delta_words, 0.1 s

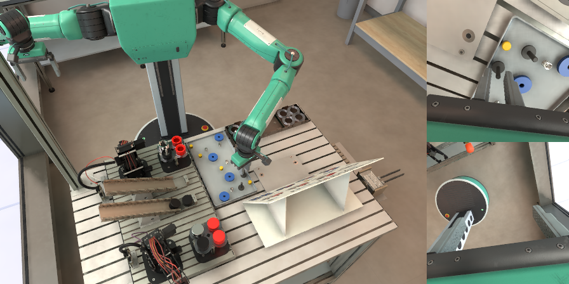R -644 757 922, -1 100 1, -98 -1 -21, 110. L 109 1077 711, 0 100 1, -78 1 -63, 21. Base. Camera 1926, -1 78 62, 100 1 0

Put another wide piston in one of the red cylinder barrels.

R right 0 L down 8 tipaway 0 B500500500
